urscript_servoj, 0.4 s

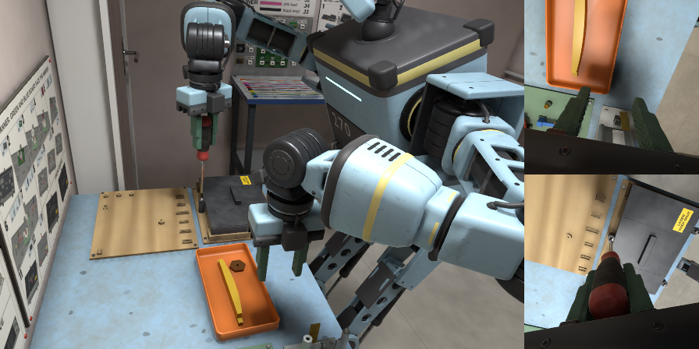R joints 132 15 -98 95 -72 84 138, 465 -13 1044, 0 3 -100, -87 -49 -2, 29. L joints 111 70 -87 126 -90 91 -36, 394 318 958, 0 0 -100, -100 2 0, 51. Torso joints 432. Base. Camera 599 758 1399, -30 -82 -48, -95 29 9
servoj([2.3078, 0.2687, -1.7115, 1.6529, -1.2622, 1.4693, 2.4107]) # right
rq_move(188) # right
servoj([1.9410, 1.2268, -1.5190, 2.1996, -1.5736, 1.5850, -0.6202]) # left
rq_move(138) # left
set_torso([0.432])
set_base([0.000, 0.000, 0.0000])

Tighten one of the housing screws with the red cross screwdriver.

servoj([2.2664, 0.2765, -1.6457, 1.6488, -1.2940, 1.5361, 1.5675]) # right
rq_move(255) # right
servoj([1.9431, 1.2276, -1.5174, 2.2012, -1.5723, 1.5865, -0.6194]) # left
